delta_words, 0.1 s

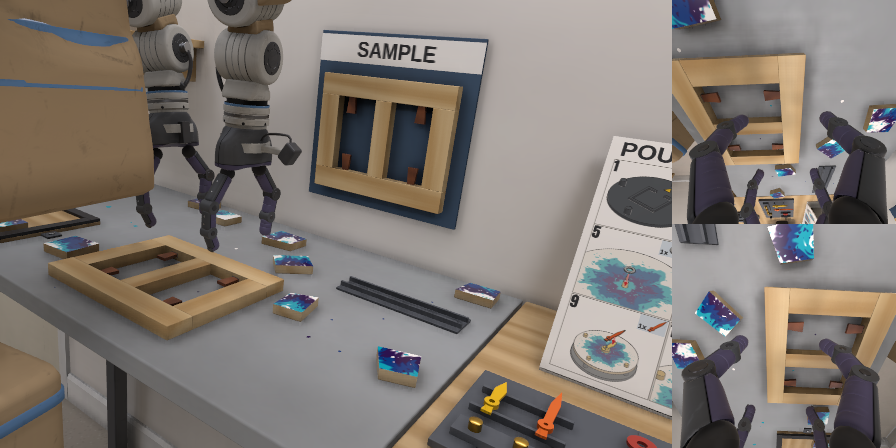R -110 226 691, 0 100 1, -57 1 -82, 84, tips 0 -51 146, 0 50 147. L -218 226 766, 15 98 -10, 57 0 82, 84, tips 0 51 146, 0 -51 147. Base. Camera 1125, 3 28 96, 99 -10 0

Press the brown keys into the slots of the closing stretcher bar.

R right 1 up 38 tipaway 0 open 1t500500500i500500500 L up 38 tipaway 0 close 1t500500500i500500500 B500500500
